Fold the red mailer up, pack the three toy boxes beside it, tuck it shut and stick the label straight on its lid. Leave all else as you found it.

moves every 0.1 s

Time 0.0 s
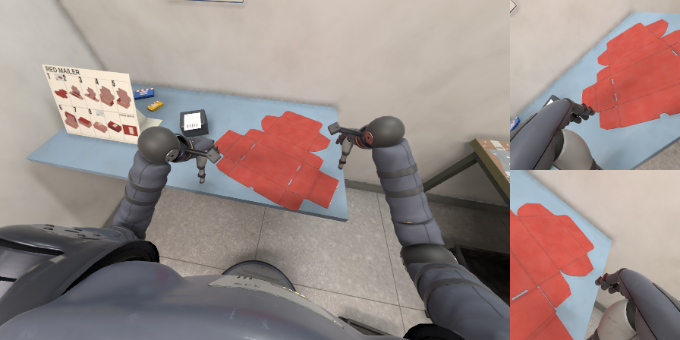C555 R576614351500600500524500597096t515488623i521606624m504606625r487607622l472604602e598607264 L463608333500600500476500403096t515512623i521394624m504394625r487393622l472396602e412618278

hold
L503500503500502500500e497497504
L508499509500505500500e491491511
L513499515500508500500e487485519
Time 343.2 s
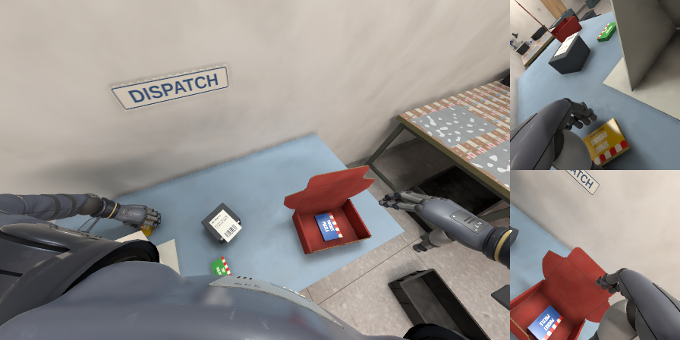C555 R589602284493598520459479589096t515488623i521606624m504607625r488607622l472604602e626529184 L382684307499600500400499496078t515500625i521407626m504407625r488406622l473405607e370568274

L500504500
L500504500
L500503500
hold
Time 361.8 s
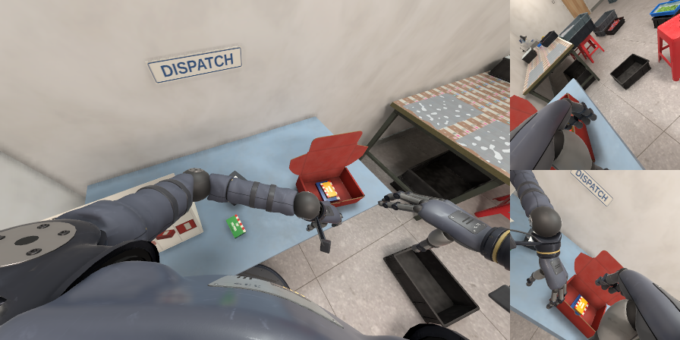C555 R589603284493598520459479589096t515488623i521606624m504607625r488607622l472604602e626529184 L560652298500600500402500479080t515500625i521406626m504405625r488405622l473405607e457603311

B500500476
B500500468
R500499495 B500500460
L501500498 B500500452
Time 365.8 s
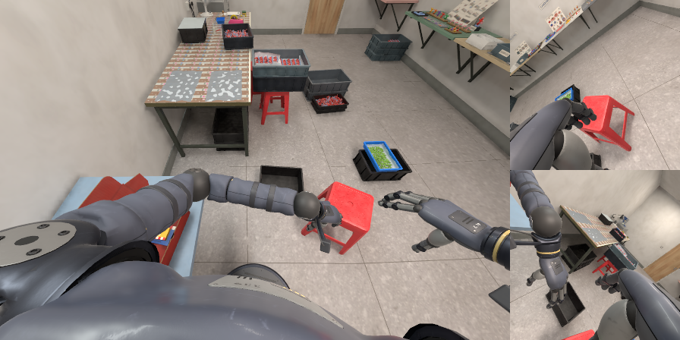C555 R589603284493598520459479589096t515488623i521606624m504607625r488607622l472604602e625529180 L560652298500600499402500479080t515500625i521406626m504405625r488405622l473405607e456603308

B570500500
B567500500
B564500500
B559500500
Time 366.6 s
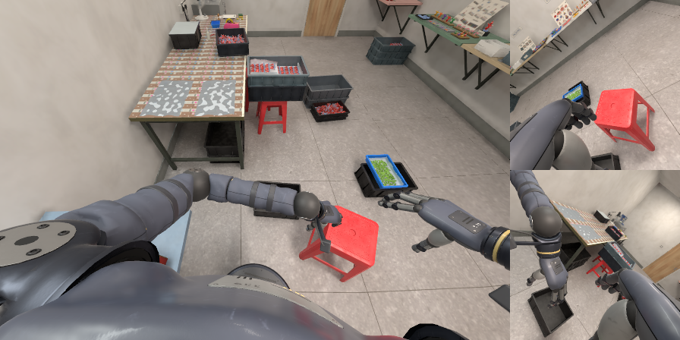C555 R589603284492598519459479589096t515488623i521606624m504607625r488607622l472604602e625529182 L560652297500600499402500479080t515500625i521406626m504405625r488405622l473405607e457603309

B522500500
B512500500
B504500501
B500500505
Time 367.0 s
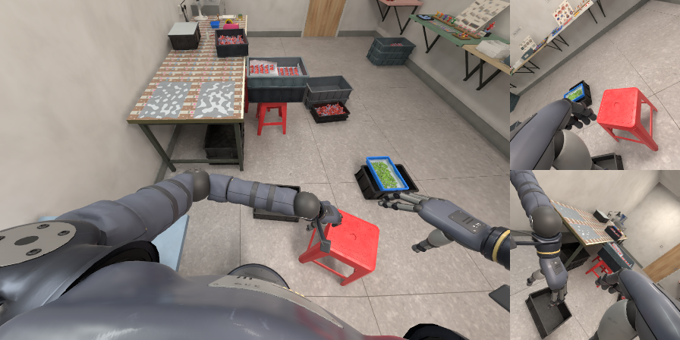C555 R589603284492598519459479589096t515488623i521606624m504607625r488607622l472604602e626529184 L560652298500600499402500479080t515500625i521406626m504405625r488405622l473405607e457603311

B500500511
B500500518
B500500525
B500500532
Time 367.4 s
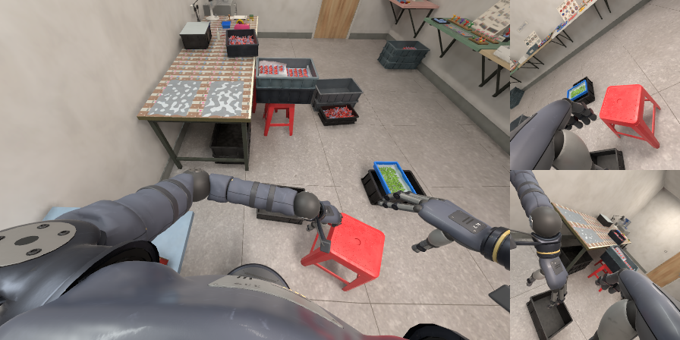C555 R589603284492598520459479589096t515488623i521606624m504607625r488607622l472604602e625529182 L560652298500600499402500479080t515500625i521406626m504405625r488405622l473405607e458603312

R499500501 L499500501 B500500538
B500500543
B500500549
B500500554
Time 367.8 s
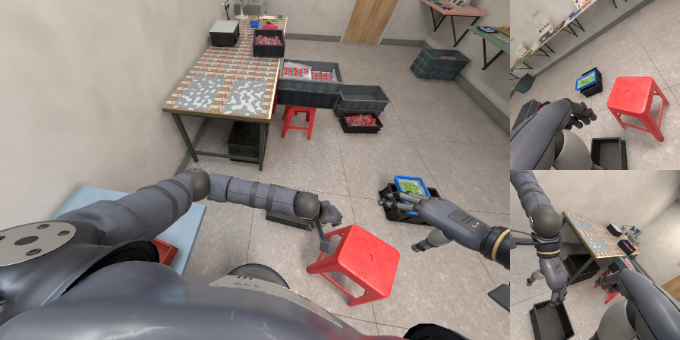C555 R589603284493598520459479589096t515488623i521606624m504607625r488607622l472604602e625530182 L560652298500600500402500479080t515500625i521406626m504405625r488405622l473405607e459603313

B500500560
R499500501 B500500564
L499500500 B500500569
B500500572
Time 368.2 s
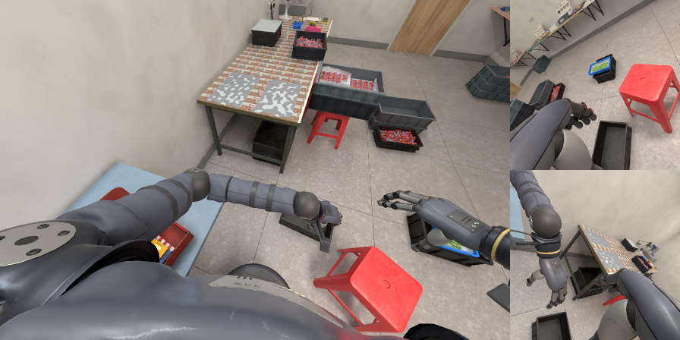C555 R589603284492598520459479589096t515488623i521606624m504607625r488607622l472604602e625530181 L560652298500600500402500479080t515500625i521406626m504405625r488405622l473405607e459603313

B500500576
B500500579
B500500581
B500500583
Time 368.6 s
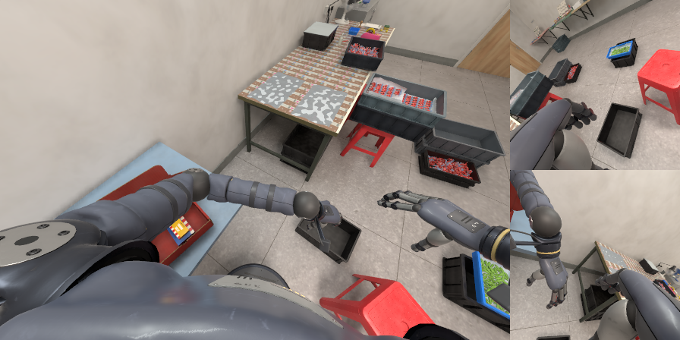C555 R589603284492598520459479589096t515488623i521606624m504607625r488607622l472604602e625530181 L560652298500600499402500479080t515500625i521406626m504405625r488405622l473405607e460603313

B500500585
L499499500 B500500587
B500500587
B500500587
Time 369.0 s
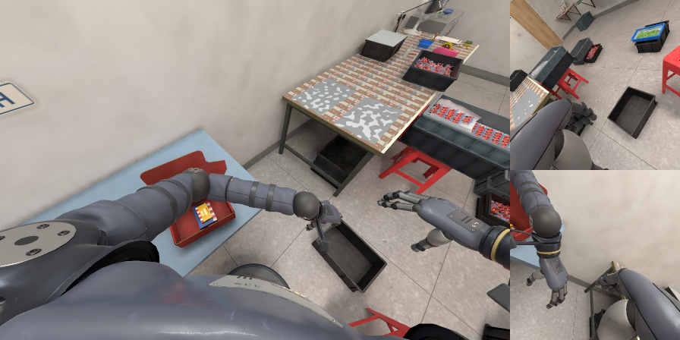C555 R589603284492598520459479589096t515488623i521606624m504607625r488607622l472604602e625530180 L559652298500600499402500479080t515500625i521406626m504405625r488405622l473405607e460603313

B500500586
B500500585
B500500583
B500500581
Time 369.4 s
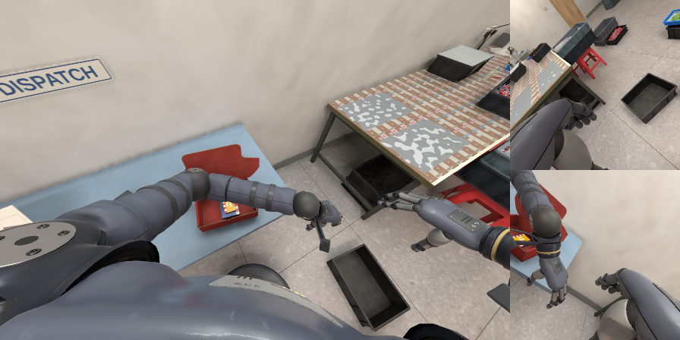C555 R589603284493598520459479589096t515488623i521606624m504607625r488607622l472604602e625530181 L559652298500600499402500479080t515500625i521406626m504405625r488405622l473405607e460603313

B500500579
B500500576
B500500572
B500500568
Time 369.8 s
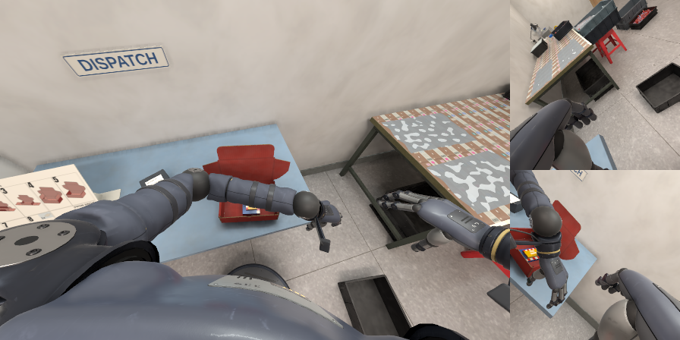C555 R589603284493598519459479589096t515488623i521606624m504607625r488607622l472604602e625530181 L559652298500600499402500479080t515500625i521406626m504405625r488405622l473405607e459603313

B500500563
B500500558
B500500553
B500500548
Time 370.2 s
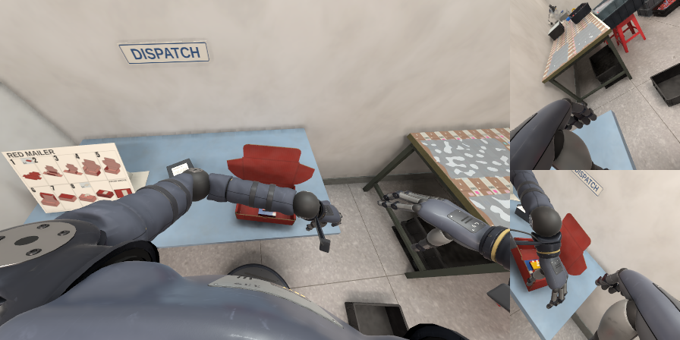C555 R589603284493598520459479589096t515488623i521606624m504607625r488607622l472604602e625530182 L559652298500600499402500479080t515500625i521406626m504405625r488405622l473405607e459603312

B500500542
L500500499 B500500536
R500500499 L501500499 B500500530
B500500524
